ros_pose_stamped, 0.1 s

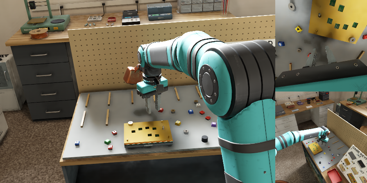R 821 -131 805, 0 1 -100, -8 100 0, 30. Base. Camera -30 287 1412, 81 -34 -49, -42 -91 -6
pose: {position: {x: 0.8206, y: -0.1309, z: 0.8045}, orientation: {x: -0.039, y: 0.999, z: 0.003, w: 0.002}}
gripper: {position: 0.0300}
base: {forward: 0.0000, left: 0.0000, turn_left: 0.000}

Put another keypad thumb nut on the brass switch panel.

pose: {position: {x: 0.8219, y: -0.1455, z: 0.8042}, orientation: {x: -0.152, y: 0.988, z: 0.003, w: 0.001}}
base: {forward: -0.0002, left: 0.0000, turn_left: 0.000}
